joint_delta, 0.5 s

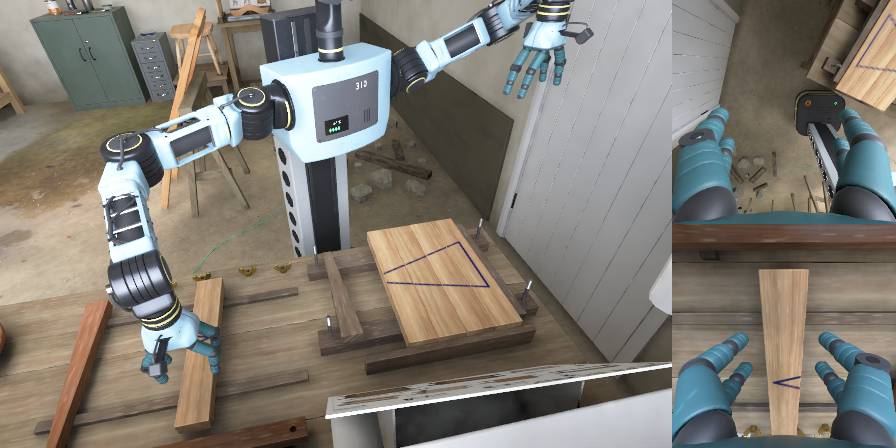R joints 68 87 -75 82 90 -82 108, 413 -560 86, 0 0 -100, -38 -92 -1, 72, tips 19 -45 131, 19 44 131, -19 44 131, -19 -45 131. L joints 141 68 -107 102 -64 115 -53, 389 336 372, 0 0 -100, 0 -100 0, 112, tips 19 66 131, 19 -66 131, -19 -66 131, -19 66 131. Torso joints 579. Base. Camera 880 -508 676, -68 40 -62, 54 84 -6

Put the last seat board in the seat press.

R455472477465503568495500t500500500i500500500m500500500r500500500
